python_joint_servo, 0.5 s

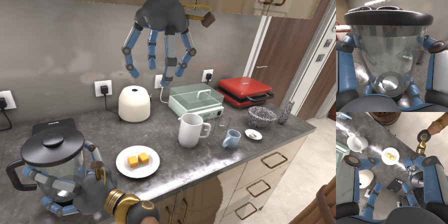R joints -74 98 80 106 80 97 113, 612 -12 402, 1 1 -100, 83 56 1, 100, tips 0 -60 178, 60 0 178, 0 60 179, -59 0 179. L joints 56 54 -118 95 -60 -47 -108, 827 161 106, 98 -20 -1, -14 -69 71, 170, tips 0 98 180, 109 -3 177, 3 -91 180, -81 0 179. Torso joints 457. Camera 469 465 583, 18 -83 -53, -96 -27 10
right.servo_j([-1.297, 1.710, 1.389, 1.853, 1.401, 1.694, 1.967])
right.gripper.move(0.100)
right.move_thumb(0.000, -0.060, 0.178)
right.move_index(0.060, 0.000, 0.178)
right.move_middle(0.000, 0.060, 0.179)
right.move_ring(-0.059, 0.000, 0.179)
left.servo_j([0.981, 0.934, -2.061, 1.650, -1.052, -0.814, -1.886])
left.gripper.move(0.170)
left.move_thumb(0.000, 0.098, 0.180)
left.move_index(0.109, -0.003, 0.177)
left.move_middle(0.003, -0.091, 0.180)
left.move_ring(-0.081, 0.000, 0.179)
torso.move(0.457)

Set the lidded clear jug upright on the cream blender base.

right.servo_j([-1.340, 1.746, 1.306, 2.134, 1.280, 1.691, 1.712])
right.move_thumb(0.000, -0.059, 0.178)
right.move_index(0.059, 0.000, 0.178)
right.move_middle(0.000, 0.059, 0.179)
right.move_ring(-0.060, 0.000, 0.179)
left.servo_j([0.980, 0.934, -2.061, 1.648, -1.054, -0.814, -1.886])
left.gripper.move(0.155)
left.move_thumb(0.000, 0.074, 0.183)
left.move_index(0.089, 0.015, 0.181)
left.move_middle(-0.017, -0.050, 0.177)
left.move_ring(-0.044, -0.018, 0.174)
